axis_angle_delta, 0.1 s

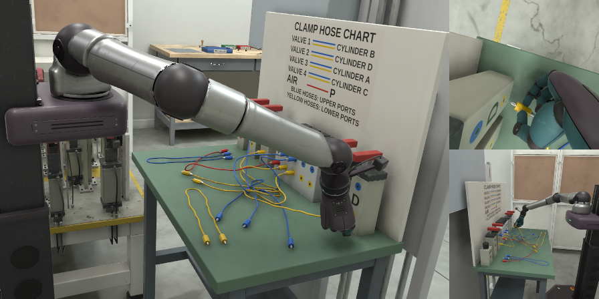R 590 -361 901, 53 66 -53, -6 -60 -80, 2, tips 19 34 106, 18 57 108, 6 45 62, -10 43 55, -22 42 50. Base. Camera -162 -1027 1393, 49 81 -33, 86 -50 7

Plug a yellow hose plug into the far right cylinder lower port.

position: 0.8 0.1 0.0; rotation: 0.13 0.49 0.86 0.3; gripper: 0.0; thumb: 0.0 0.4 -0.2; index: 0.1 -0.4 -0.2; middle: 0.0 0.0 0.0; ring: 0.0 0.1 0.0; little: 0.0 0.0 0.0
base: 0.0 0.0 0.0
